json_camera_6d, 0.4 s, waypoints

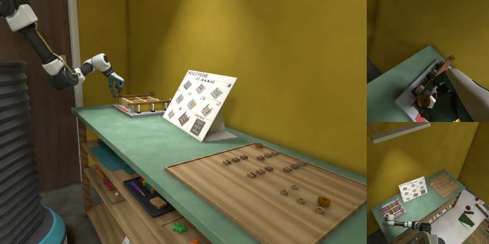R -417 -178 1496, -4 96 27, 65 -18 74, 10, tips 15 29 124, 22 64 126, 7 45 63, -10 43 56, -22 42 51. Base. Camera 1126, 5 -96 -27
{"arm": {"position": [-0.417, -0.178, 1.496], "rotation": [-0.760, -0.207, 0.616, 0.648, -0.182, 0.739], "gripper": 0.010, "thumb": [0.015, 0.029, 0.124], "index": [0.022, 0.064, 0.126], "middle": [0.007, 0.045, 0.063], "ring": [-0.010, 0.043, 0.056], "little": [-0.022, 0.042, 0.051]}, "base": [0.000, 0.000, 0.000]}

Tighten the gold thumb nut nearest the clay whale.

{"arm": {"position": [-0.418, -0.179, 1.497], "rotation": [-0.883, -0.166, 0.439, 0.467, -0.221, 0.856], "gripper": 0.020, "thumb": [0.013, 0.022, 0.123], "index": [0.015, 0.072, 0.125], "middle": [0.007, 0.044, 0.065], "ring": [-0.010, 0.043, 0.057], "little": [-0.022, 0.042, 0.052]}, "base": [0.000, 0.000, 0.000]}
